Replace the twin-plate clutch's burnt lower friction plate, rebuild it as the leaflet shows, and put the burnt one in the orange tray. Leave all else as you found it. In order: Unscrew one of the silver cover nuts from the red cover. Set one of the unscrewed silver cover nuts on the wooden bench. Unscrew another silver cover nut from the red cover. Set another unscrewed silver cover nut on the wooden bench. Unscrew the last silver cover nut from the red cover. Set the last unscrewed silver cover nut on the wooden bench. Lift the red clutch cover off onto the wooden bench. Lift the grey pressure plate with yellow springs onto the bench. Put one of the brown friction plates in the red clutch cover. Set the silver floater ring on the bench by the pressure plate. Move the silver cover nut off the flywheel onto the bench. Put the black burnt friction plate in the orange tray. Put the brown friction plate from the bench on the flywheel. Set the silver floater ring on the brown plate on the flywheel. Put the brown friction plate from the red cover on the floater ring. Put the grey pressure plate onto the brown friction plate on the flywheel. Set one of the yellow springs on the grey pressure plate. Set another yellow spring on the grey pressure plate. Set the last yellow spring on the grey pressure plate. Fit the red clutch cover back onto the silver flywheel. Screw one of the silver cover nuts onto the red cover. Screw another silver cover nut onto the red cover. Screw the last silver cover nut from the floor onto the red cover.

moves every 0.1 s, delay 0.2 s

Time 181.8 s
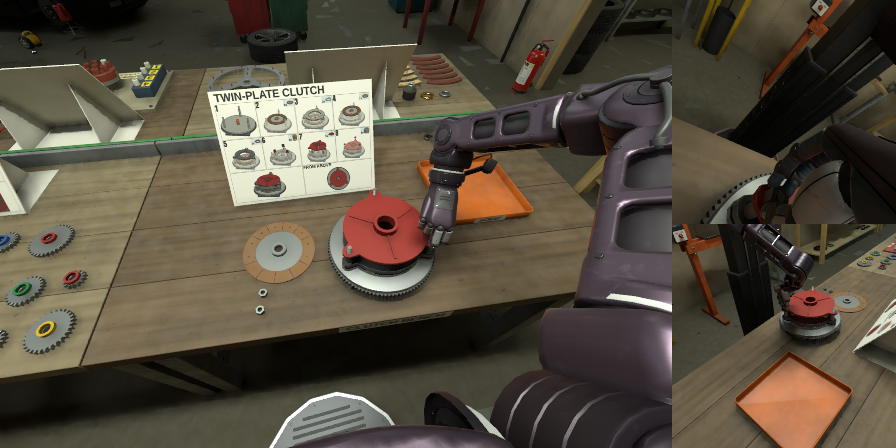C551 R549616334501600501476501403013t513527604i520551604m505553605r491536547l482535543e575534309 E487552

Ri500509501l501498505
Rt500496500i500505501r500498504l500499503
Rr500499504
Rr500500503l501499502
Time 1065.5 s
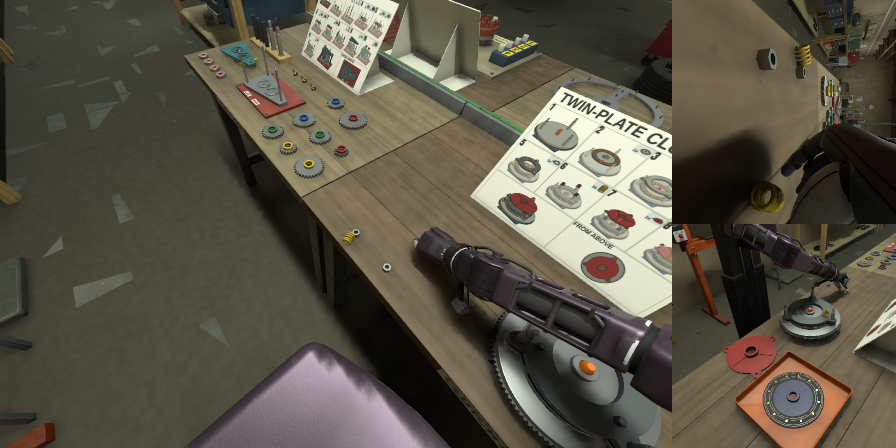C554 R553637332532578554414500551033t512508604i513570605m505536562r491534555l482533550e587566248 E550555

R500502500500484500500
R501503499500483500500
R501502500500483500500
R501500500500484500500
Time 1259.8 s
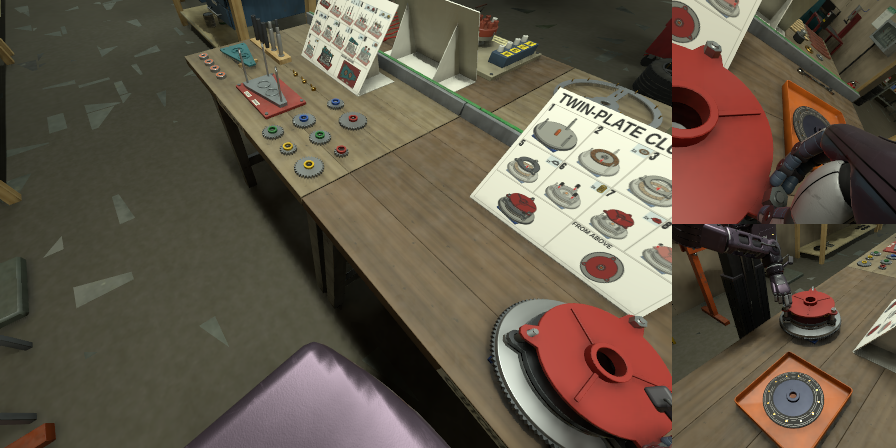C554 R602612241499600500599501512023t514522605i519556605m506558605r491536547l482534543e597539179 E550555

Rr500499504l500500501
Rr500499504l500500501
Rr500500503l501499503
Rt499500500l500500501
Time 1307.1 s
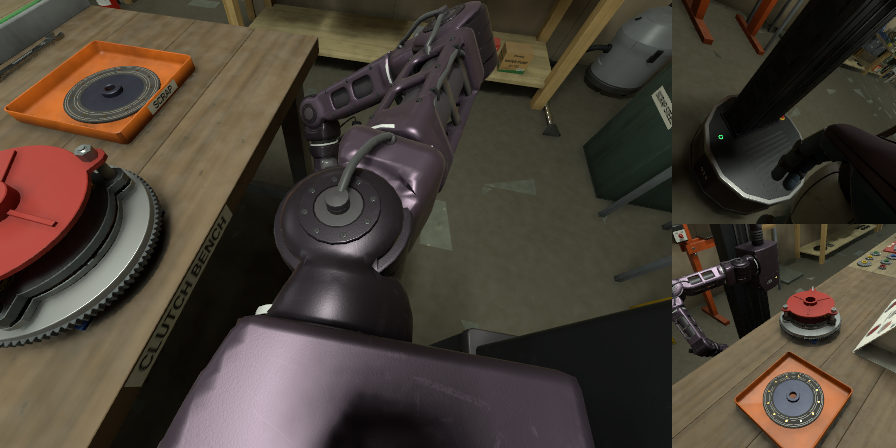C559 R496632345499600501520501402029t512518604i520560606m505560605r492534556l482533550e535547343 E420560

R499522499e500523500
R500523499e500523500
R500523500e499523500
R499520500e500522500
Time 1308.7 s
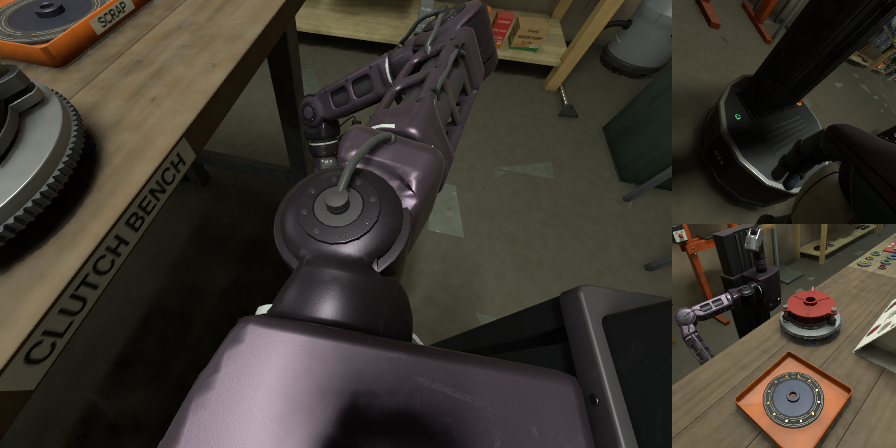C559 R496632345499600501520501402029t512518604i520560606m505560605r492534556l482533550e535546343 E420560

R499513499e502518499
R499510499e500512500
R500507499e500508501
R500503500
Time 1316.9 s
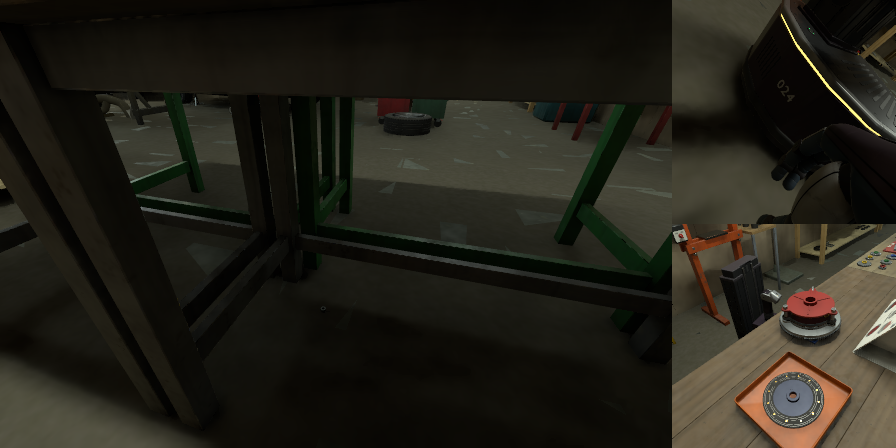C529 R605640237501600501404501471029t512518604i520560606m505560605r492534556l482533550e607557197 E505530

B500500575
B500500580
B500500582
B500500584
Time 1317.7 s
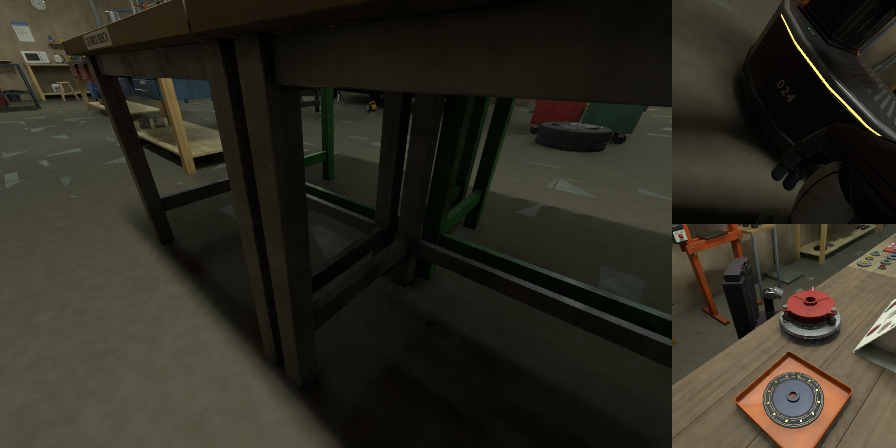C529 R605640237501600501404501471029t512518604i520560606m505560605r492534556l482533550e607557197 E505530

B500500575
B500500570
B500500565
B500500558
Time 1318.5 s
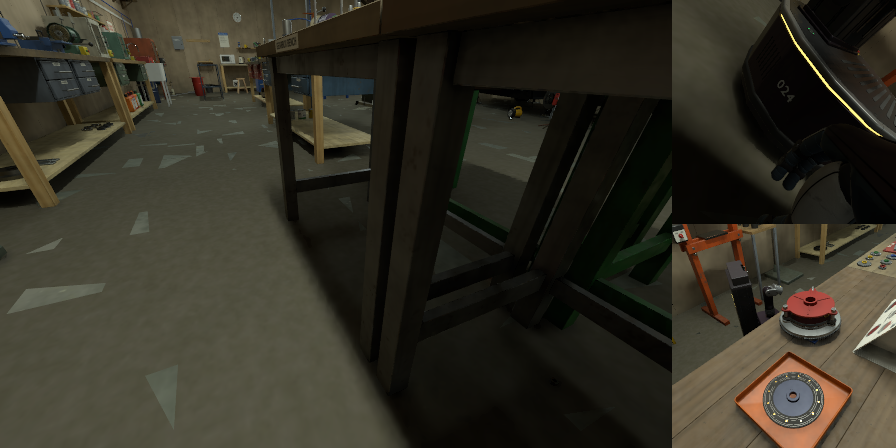C529 R605640237501600501404501471029t512518604i520560606m505560605r492534556l482533550e607557198 E505530

B500500516
B501500507
B508500501
B520499499
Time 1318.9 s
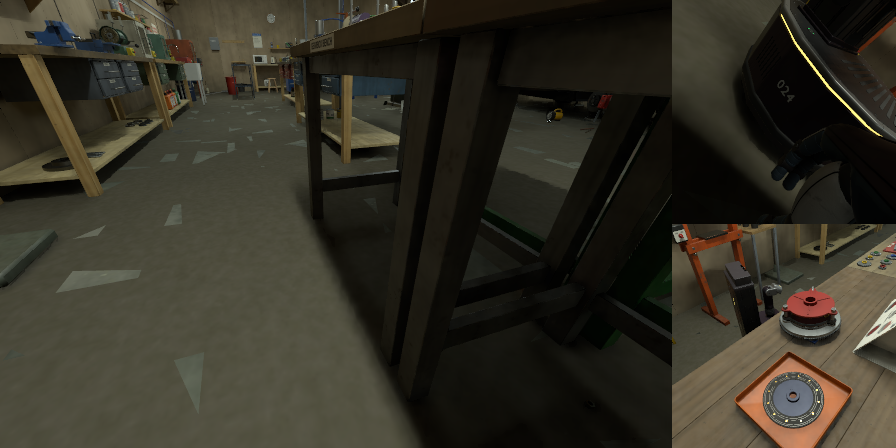C529 R605640237501600501404501471029t512518604i520560606m505560605r492534556l482533550e607557197 E505530

B534497500
R500500501 B546496500
B556496500
B561496500
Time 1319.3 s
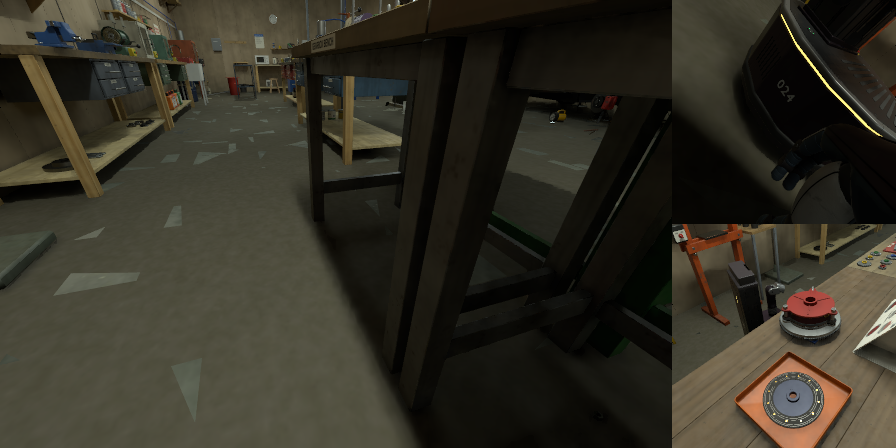C529 R605640237501600501404501471029t512518604i520560606m505560605r492534556l482533550e607557197 E505530

B563495500
B560495500
B555496501
B545497501
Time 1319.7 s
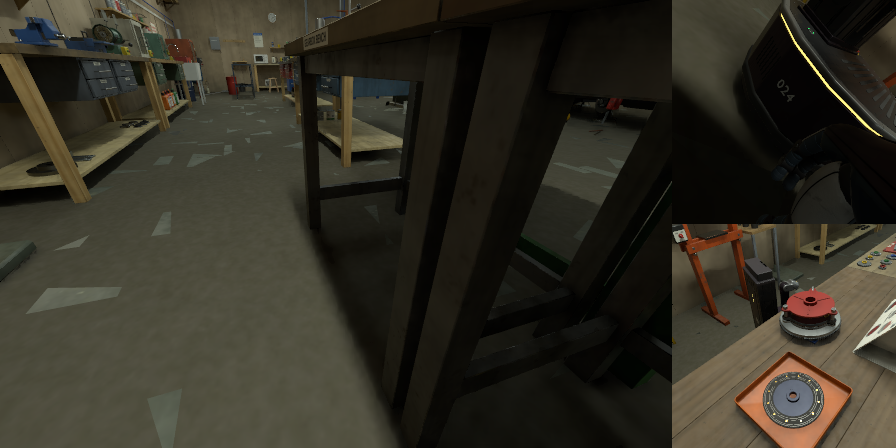C529 R605640237501600501404501471029t512518604i520560606m505560605r492534556l482533550e607557197 E505530

B533498500
B519499500
hold
hold
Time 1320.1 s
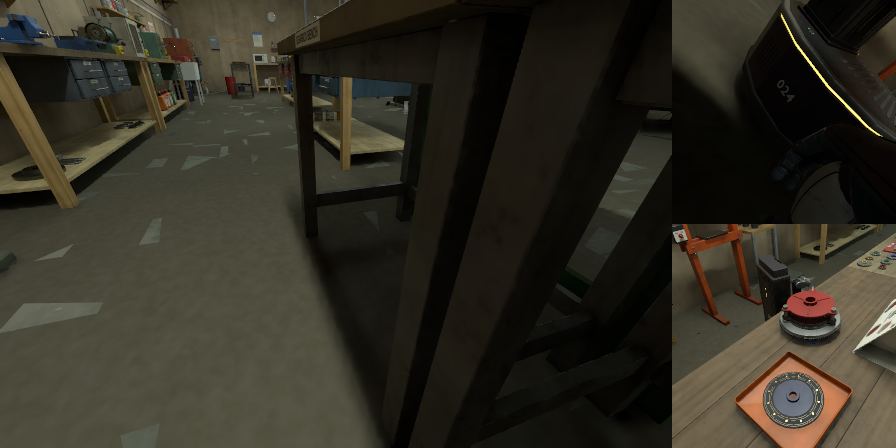C529 R605640236501600500404501471029t512518604i520560606m505560605r492534556l482533550e607557197 E505530

hold
hold
hold
E494502
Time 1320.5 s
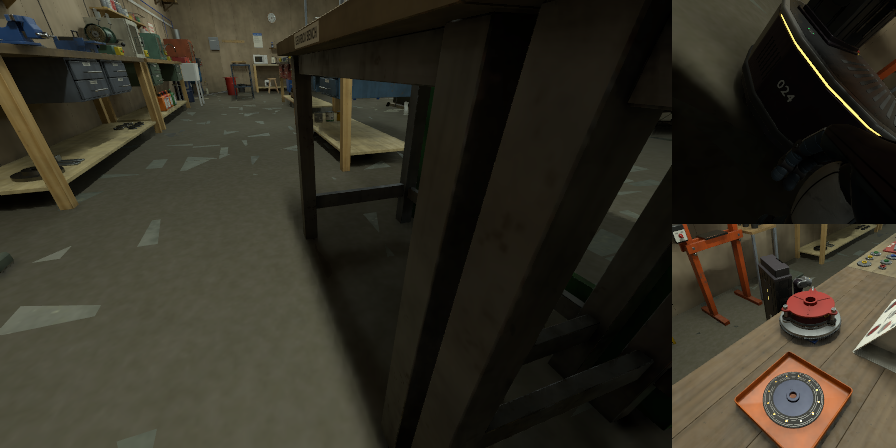C529 R605640237501600501404501471029t512518604i520560606m505560605r492534556l482533550e607557197 E505530

E475507
E445515
E411524
E381532
E360537
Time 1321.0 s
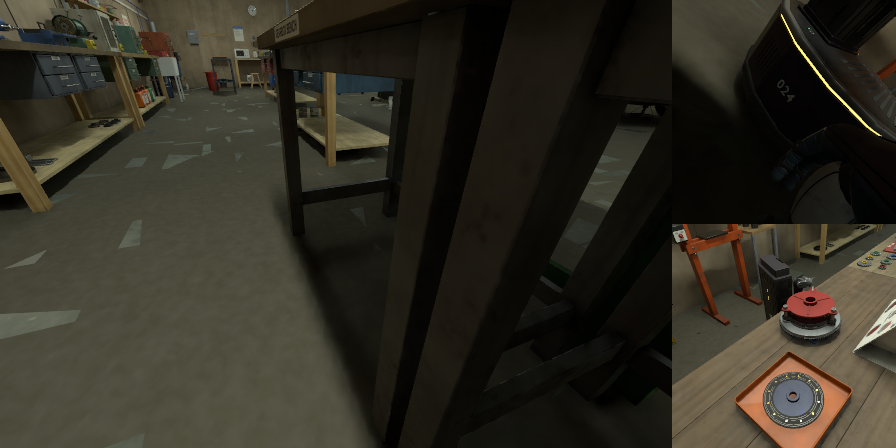C531 R603640251501600501409501459029t512518604i520560606m505560605r492534556l482533550e610556212 E498532

E350540
E353539
E369535
E395528
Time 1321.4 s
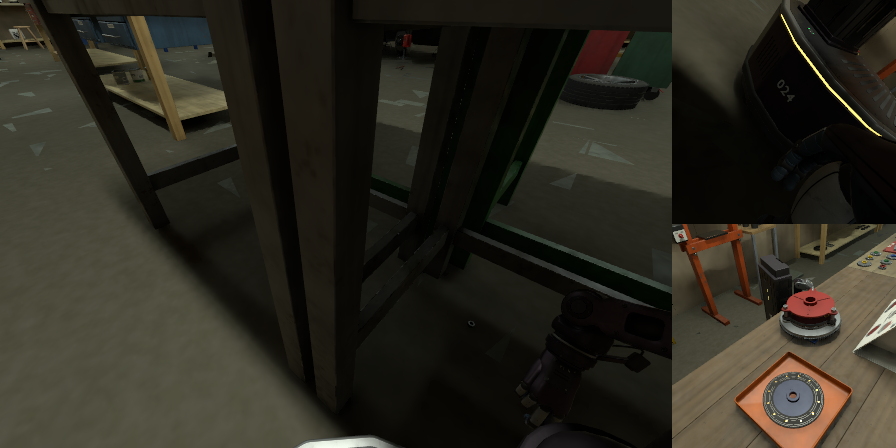C539 R579637301501600501439501421029t512518604i520560606m505560605r492534556l482533550e604553269 E469540

E431519
hold
hold
hold
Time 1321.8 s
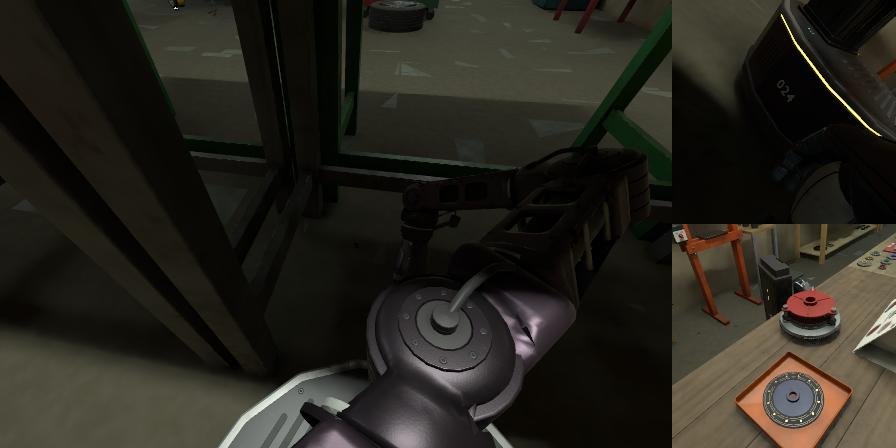C547 R534634334500600501486501401029t512518604i520560606m505560605r492534556l482533550e570551319 E440547

hold
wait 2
R499500500500501500500
R498499503500507499500e499497502
R496499506501514498500
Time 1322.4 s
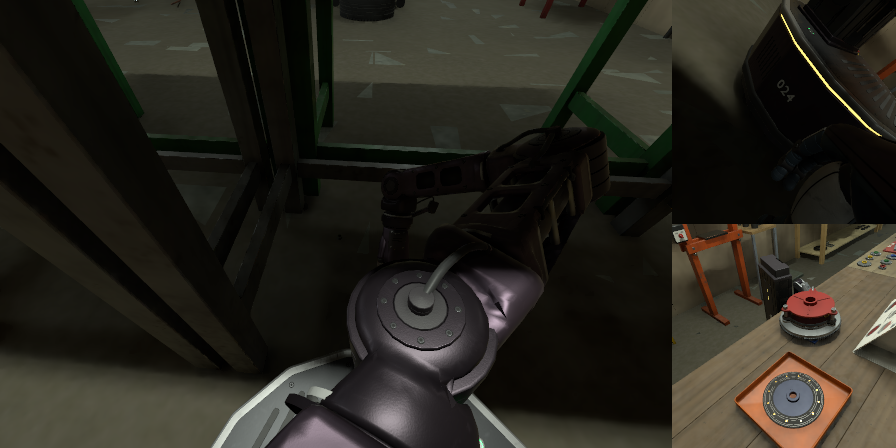C547 R530634336500600501489501401029t512518604i520560606m505560605r492534556l482533550e568551321 E438548

R495499508502518497500
R495499509504518498500
R495499509505518498500
R494500509505519498500
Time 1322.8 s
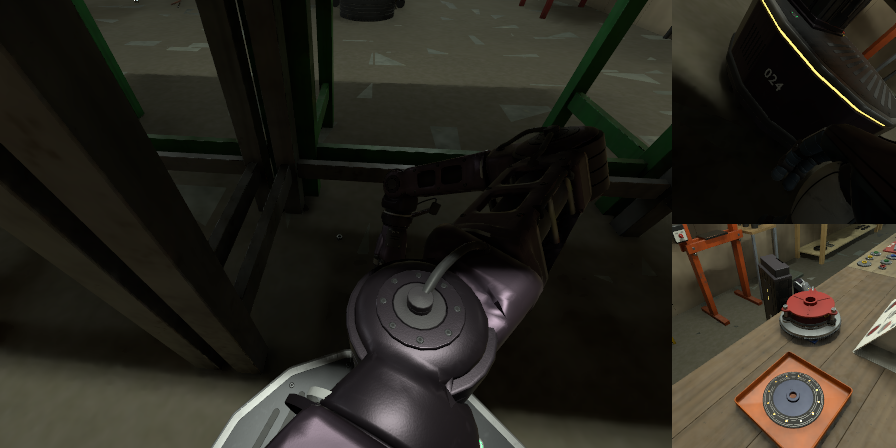C547 R529634338503600502473503404029t512518604i520560606m505560605r492534556l482533550e567550321 E438548

R494500509505519498500
R495500509504518497500
R495500509504518497500e495487504
R495500509504519497500
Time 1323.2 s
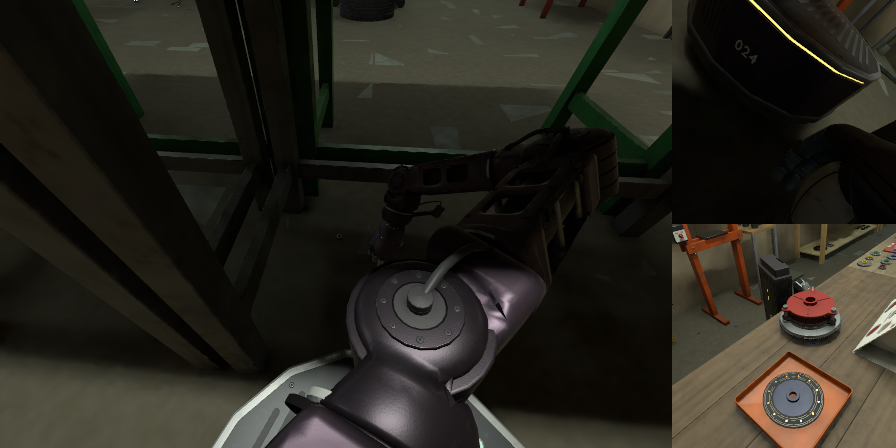C547 R527634342508599508446511416029t512518604i520560606m505560605r492534556l482533550e569550319 E438548

R494500509504519497500
R494499510504519497500
R494500510503519496500
R494500510502519496500
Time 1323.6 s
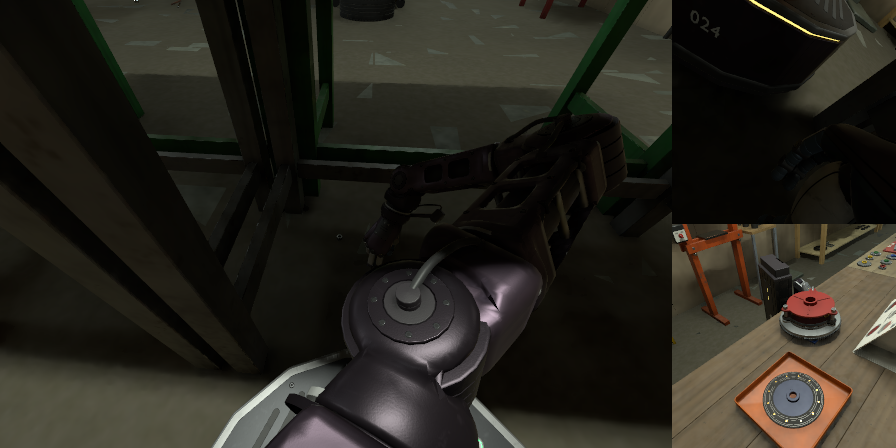C547 R525635346515598510427518434029t512518604i520560606m505560605r492534556l482533550e568546321 E438548

R493500511502519496500
R494500511502519496500
R494500511502520497500
R494500511502519497500
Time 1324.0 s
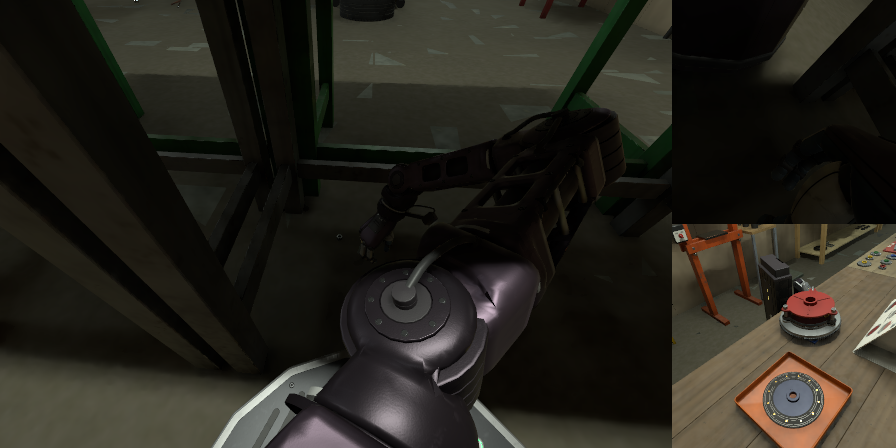C547 R523635351523597508413524457029t512518604i520560606m505560605r492534556l482533550e567544322 E438548

R493500512501519497500
R493500512501520497500
R493500512501520497500
R493501512501519498500
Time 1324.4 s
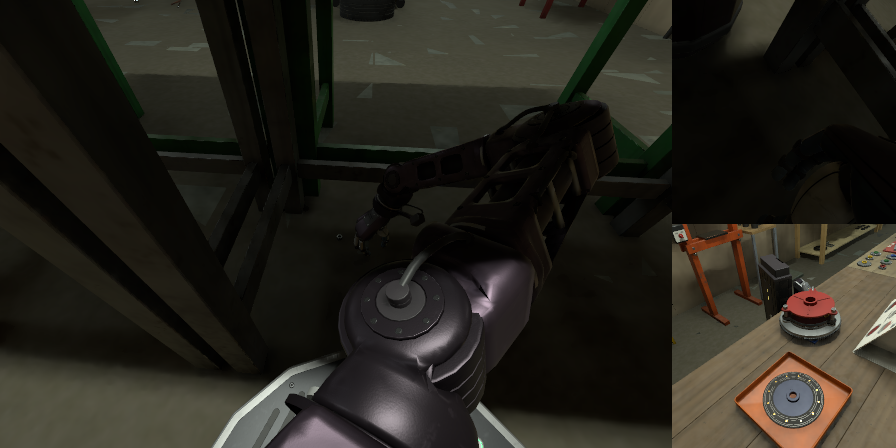C547 R521635355528596503406528480029t512518604i520560606m505560605r492534556l482533550e565544324 E438548

R493502512500519499500
R493502513500520499500
R493503513500520499500
R494503513501520499500
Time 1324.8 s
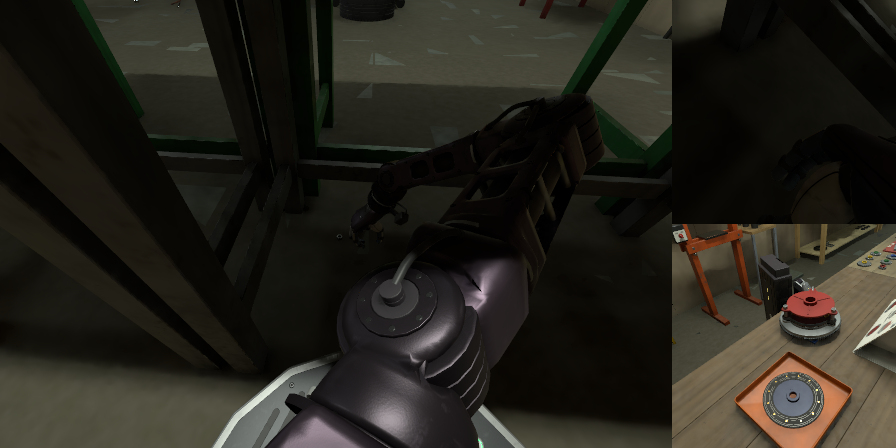C547 R518635360531595494406531510029t512518604i520560606m505560605r492534556l482533550e561543327 E438548

R495503512501520500500
R495503512501520500500
R495504511500520500500
R495505511500520500500
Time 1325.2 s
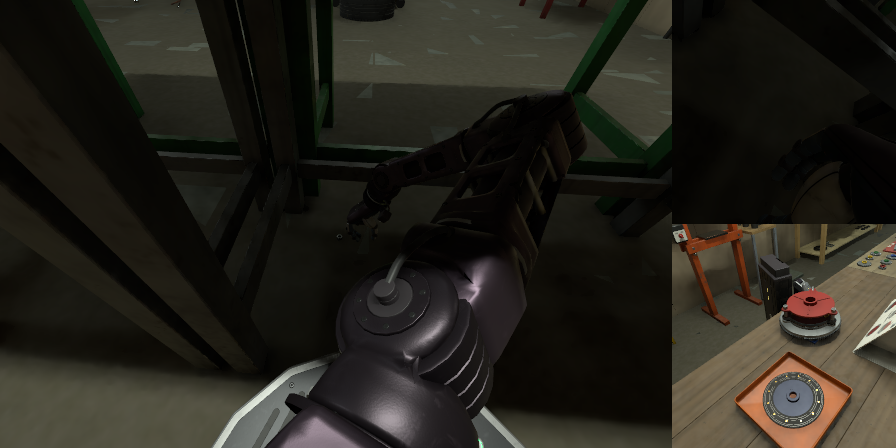C547 R516637365529595486412532534029t512518604i520560606m505560605r492534556l482533550e559543329 E438548

R495506511501520500500
R495506511501520500500
R495507510501520500500
R495507510501520500500
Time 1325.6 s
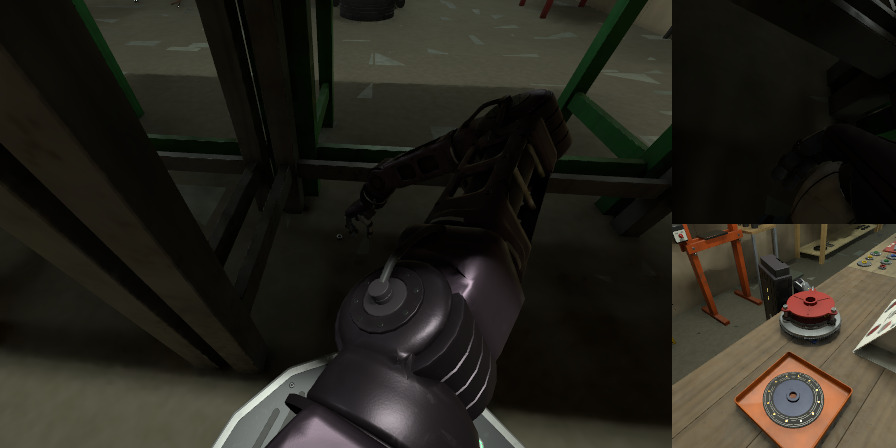C547 R514639370523595478427532560029t512518604i520560606m505560605r492534556l482533550e555545332 E438548

R495509510501520500500
R495509511502520500500
R495510510502519501500
R495510510502519501500
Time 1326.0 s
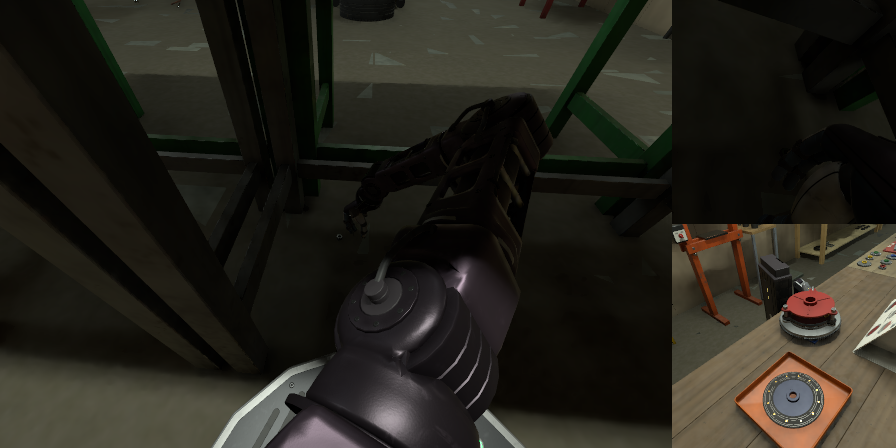C547 R512643374516595473447531579029t512518604i520560606m505560605r492534556l482533550e552547334 E438548

R495511511502519500500
R495513513502519500500
R495516515503518500500
R493520517504516500500
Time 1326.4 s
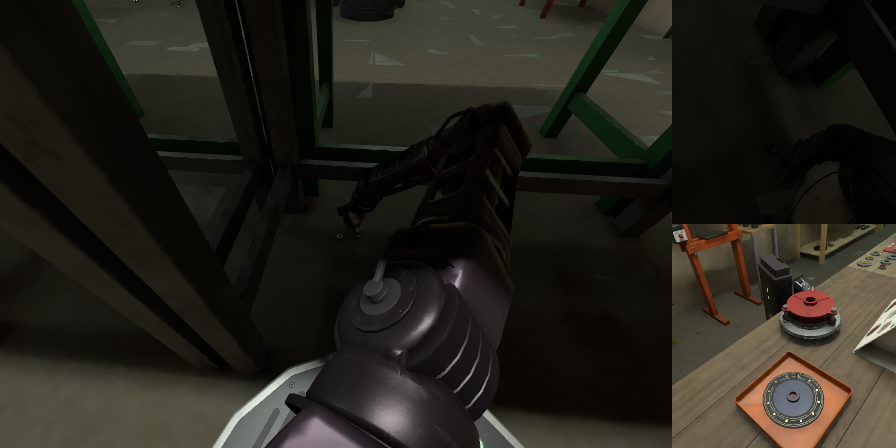C547 R509647378508596473470529591029t512518604i520560606m505560605r492534556l482533550e547552337 E438548

R490524519506514501500
R488526521508512501500
R487526522510510501500
R488527523511508500500
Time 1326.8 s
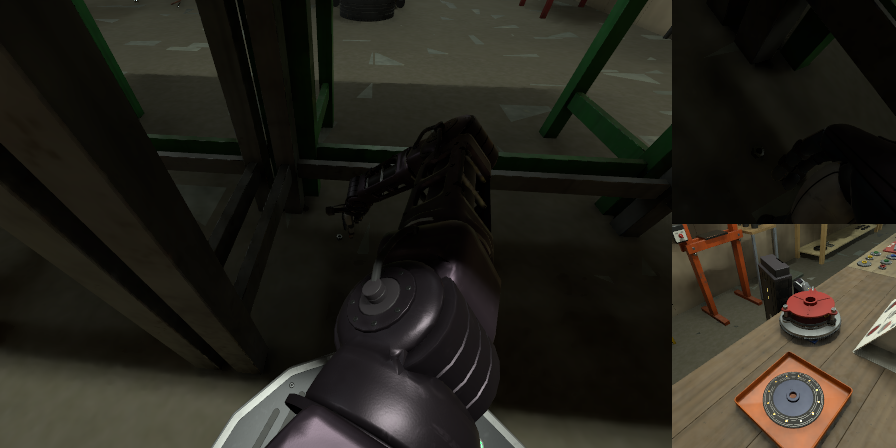C547 R507655385502597476488524596029t512518604i520560606m505560605r492534556l482533550e541558340 E438548

R489526523513506500500
R489524521513504500500
R493515513509502500500
R497505505
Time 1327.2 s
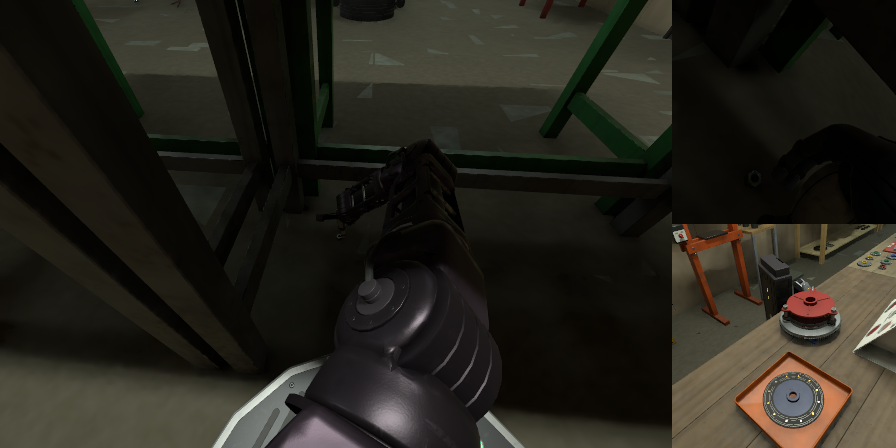C547 R501667396499600492501508600029t512518604i520560606m505560605r492534556l482533550e528572341 E438548

hold
hold
hold
hold
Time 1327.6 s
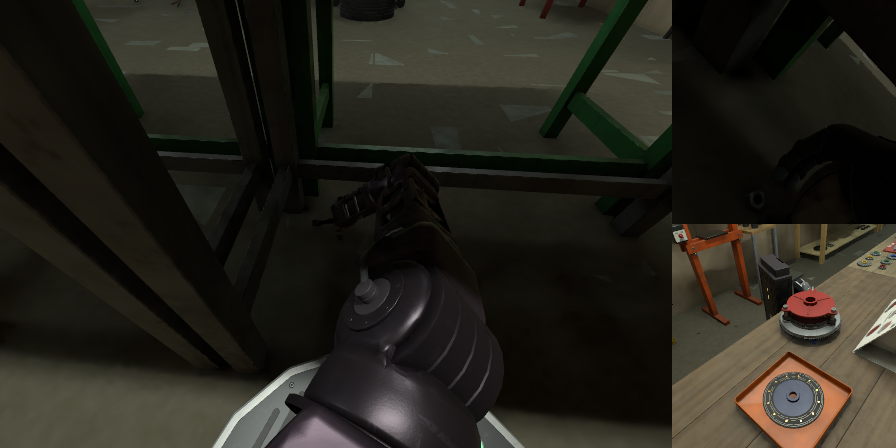C547 R500670398499600498502502600029t512518604i520560606m505560605r492534556l482533550e527574341 E438548

hold
R501499500
hold
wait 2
R500501500500499500500
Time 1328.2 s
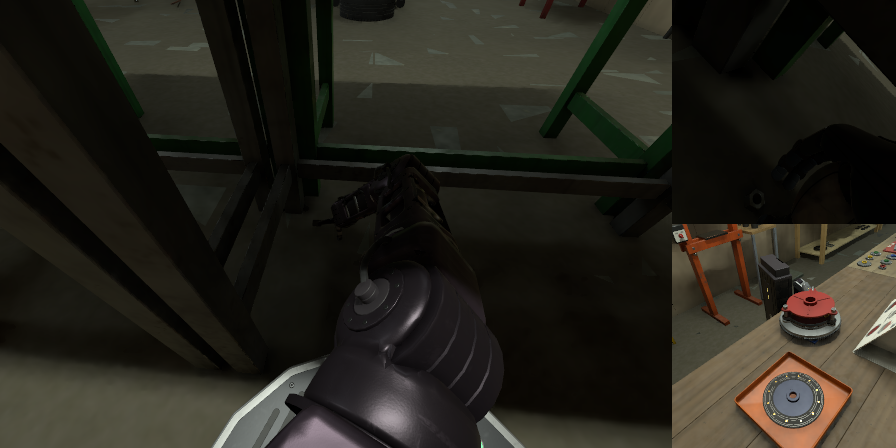C547 R500670398499600498502502600029t512518604i520560606m505560605r492534556l482533550e527574341 E438548

R500503501500498500500
R500506502500498500500
R499507503500497500500
R499510503500496500500
R499511503501495500500
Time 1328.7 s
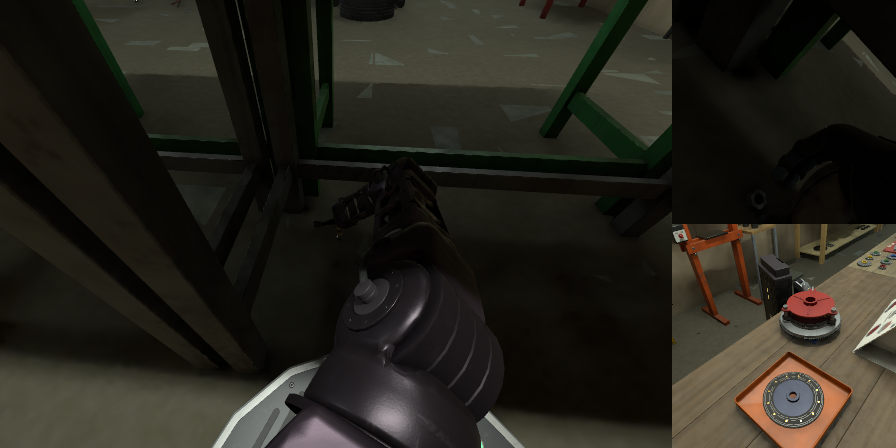C547 R500672399500600498498502600029t512518604i520560606m505560605r492534556l482533550e525576340 E438548

R500511503501495500500
R500511502500496500500
R499510501500496500500
R499508500500496500500
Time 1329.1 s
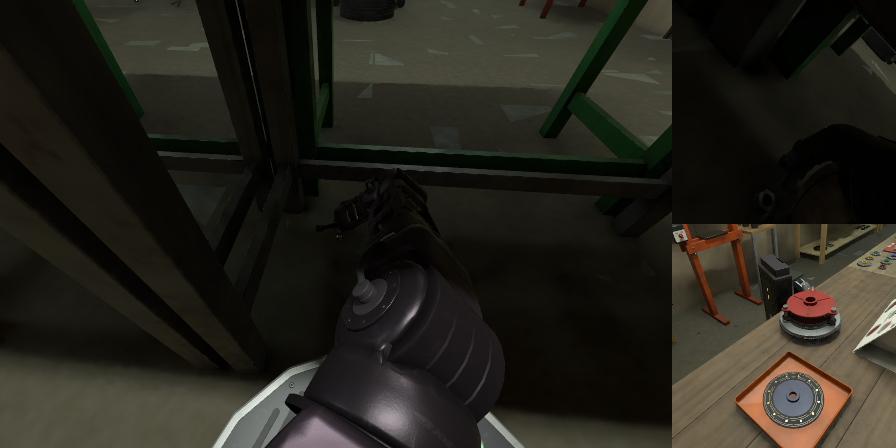C547 R500677400500600498492502600029t512518604i520560606m505560605r492534556l482533550e522581339 E438548

R500506500
R500505500500498500500
hold
hold
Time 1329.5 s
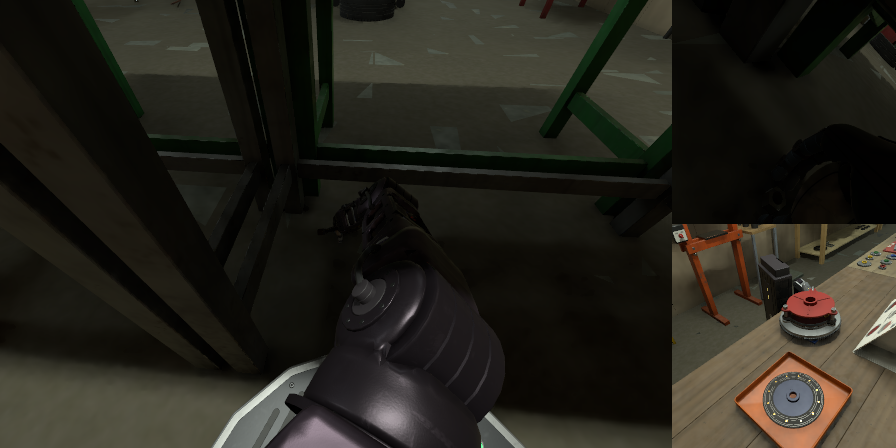C547 R500680400499600497488502599029t512518604i520560606m505560605r492534556l482533550e520584338 E438548

hold
R501500500
R501501500
hold
R500500500
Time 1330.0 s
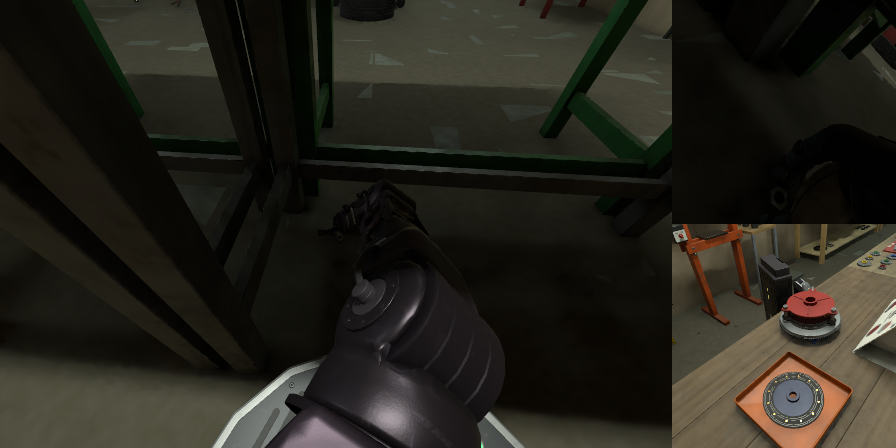C547 R500681401500600497487502599029t512518604i520560606m505560605r492534556l482533550e519585338 E438548

hold
hold
hold
Rt500510500i500494500m500490500
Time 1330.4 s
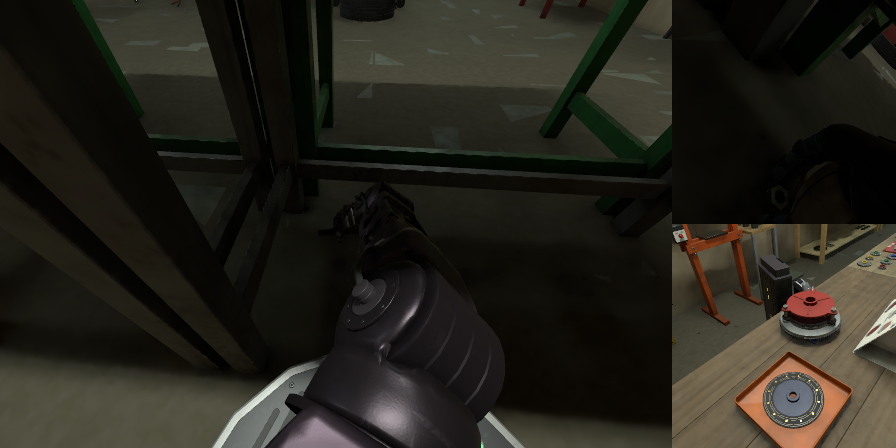C547 R500681401500600498487502599029t512518604i520560606m505560605r492534556l482533550e518586337 E438548

hold
Rt500505500i500493500m500495500
Rt500502500m500499500
Rt500504499i500497499m500497499r500500499
Rt501510497i499496498m500495498r500500498l500500498
